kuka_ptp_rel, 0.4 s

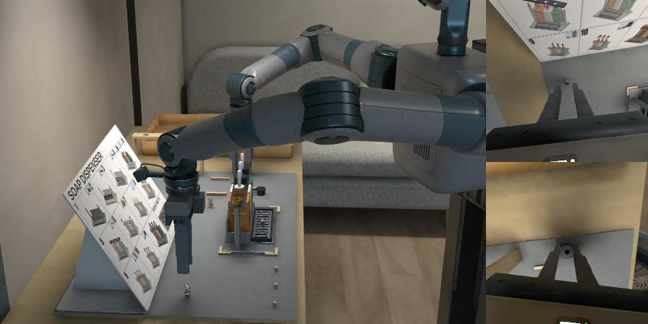R joints 96 91 -111 122 -98 78 -23, 395 -525 871, 0 0 -100, -81 58 0, 32. L joints 106 15 -123 78 -67 67 -147, 695 86 932, 0 0 -100, -36 -93 0, 28. Torso joints 701. Base. Camera 932 1351 1661, -26 -89 -37, -96 28 -1

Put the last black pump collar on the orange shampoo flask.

R: PTP_REL {A1 3.75, A2 -0.26, A3 7.23, A4 2.10, A5 5.99, A6 8.99, A7 -21.79}
R: GRIP(0.2)
L: PTP_REL {A1 -0.05, A2 -0.03, A3 0.01, A4 -0.12, A5 0.03, A6 0.03, A7 -0.08}
